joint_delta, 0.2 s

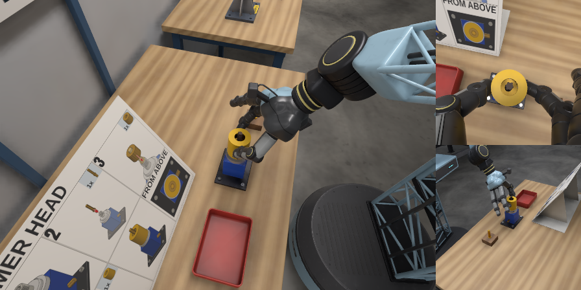R joints -56 53 -71 137 120 46 -8, 649 -25 145, 57 -3 -82, -5 -100 1, 45, tips 0 -35 175, 30 105 171, 0 34 178, -30 106 171. Torso joints 518. Camera 696 323 618, 2 -57 -82, -100 -6 2

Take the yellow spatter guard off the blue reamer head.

R490476485499470485515484t500529489i500494504m500455480r500493504
